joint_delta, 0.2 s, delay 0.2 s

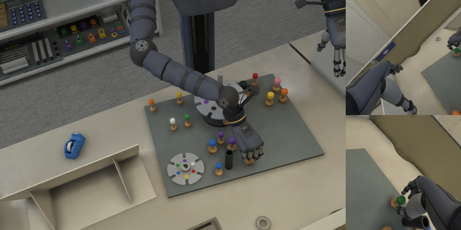R joints 72 16 -88 63 55 -47 36, 685 -26 73, 0 1 -100, 92 38 0, 18, tips 15 24 124, 15 70 125, 6 43 74, -10 40 66, -22 39 59. L joints 62 46 -39 109 51 -97 41, 570 250 302, 0 0 -100, -100 0 0, 96, tips 15 12 123, 21 -106 124, 4 -106 125, -13 -107 122, -28 -104 102. Torso joints 680. Camera 1249 -313 1045, -63 6 -77, 21 97 -10

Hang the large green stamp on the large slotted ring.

R500500500500500500500491t500506500i500492500m500500500r500500500l500500500
